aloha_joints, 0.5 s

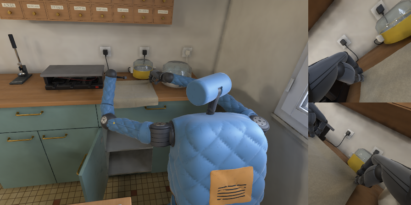R joints 124 -13 -88 55 37 -49 67, 784 208 912, 55 24 -80, 73 32 60, 0, tips 17 39 125, 24 52 125, 6 49 126, -13 48 121. L joints 90 53 -25 81 48 -68 13, 784 490 911, 45 4 -89, -89 -10 -45, 0, tips 14 -40 125, 24 -49 125, 6 -50 126, -13 -48 121. Torso joints 71. Camera -451 408 1462, 84 -16 -51, -16 -99 5
[1.571, 0.924, -0.441, 1.415, 0.835, -1.195, 0.227, 0.00, 0.014, -0.040, 0.125, 0.024, -0.049, 0.125, 0.006, -0.050, 0.126, -0.013, -0.048, 0.121, 2.172, -0.219, -1.537, 0.955, 0.649, -0.856, 1.165, 0.00, 0.017, 0.039, 0.125, 0.024, 0.052, 0.125, 0.006, 0.049, 0.126, -0.013, 0.048, 0.121, 0.071]

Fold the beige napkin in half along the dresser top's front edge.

[1.658, 0.806, -0.499, 1.222, 0.740, -1.123, 0.190, 0.00, 0.018, -0.057, 0.119, 0.023, -0.040, 0.121, 0.006, -0.044, 0.123, -0.012, -0.048, 0.121, 2.135, -0.357, -1.519, 0.580, 0.736, -0.660, 0.965, 0.00, 0.019, 0.056, 0.119, 0.023, 0.041, 0.122, 0.006, 0.043, 0.123, -0.012, 0.048, 0.121, 0.072]
